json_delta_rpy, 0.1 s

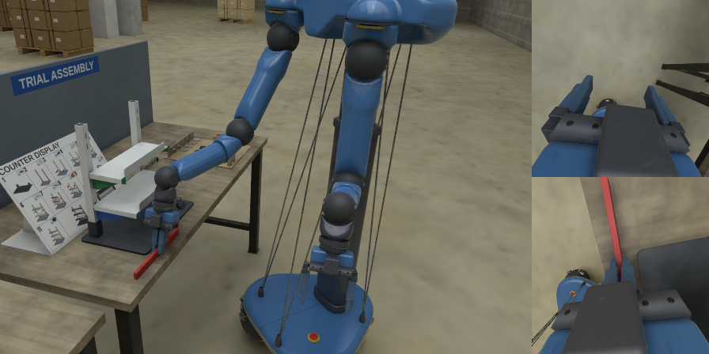R 623 -2 761, 24 23 -94, 69 -72 0, 9. L 378 513 861, 24 25 -94, 77 -64 3, 94. Base. Camera 906 1102 1537, -46 -78 -42, -87 49 4

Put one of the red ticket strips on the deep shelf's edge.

{"right": {"position": {"x": -1.3, "y": -0.5, "z": 13.0}, "grip": 0.00}}
